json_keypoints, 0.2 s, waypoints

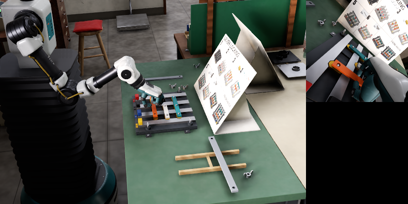R 548 -226 30, 0 -5 -100, 99 14 0, 6, tips 18 32 106, 18 61 108, 7 45 63, -10 43 56, -22 42 51. Base. Camera 622 -1603 877, -5 86 -51, 100 2 -5
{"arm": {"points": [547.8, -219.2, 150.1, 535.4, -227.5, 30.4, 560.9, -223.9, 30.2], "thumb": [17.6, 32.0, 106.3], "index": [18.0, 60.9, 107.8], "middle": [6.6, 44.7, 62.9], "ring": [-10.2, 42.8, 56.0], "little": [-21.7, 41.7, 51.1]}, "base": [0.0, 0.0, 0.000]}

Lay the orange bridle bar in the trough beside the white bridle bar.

{"arm": {"points": [547.9, -222.0, 145.1, 538.2, -226.8, 25.2, 558.0, -224.1, 25.2], "thumb": [18.3, 36.9, 103.5], "index": [19.2, 54.1, 105.0], "middle": [6.6, 44.8, 62.9], "ring": [-10.3, 43.1, 55.8], "little": [-21.3, 41.7, 51.0]}, "base": [-0.2, 0.1, -0.001]}
